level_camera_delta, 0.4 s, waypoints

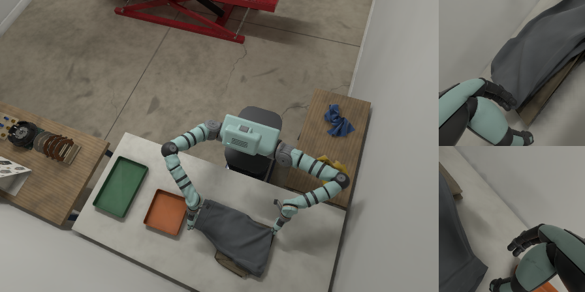R -292 1467 100, -2 100 -5, -38 -5 -93, 48, tips 13 9 104, 17 70 106, 4 70 106. L 170 1513 77, -3 100 -5, 50 6 87, 45, tips 13 -11 104, 18 -67 105, 3 -69 105. Base. Camera 1580, -9 93 36, 99 10 0

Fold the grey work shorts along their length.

R501499501500500500499t500500500i500500500m500500500 L512479502500500500499t500501500i500500500m500500500 B500500500
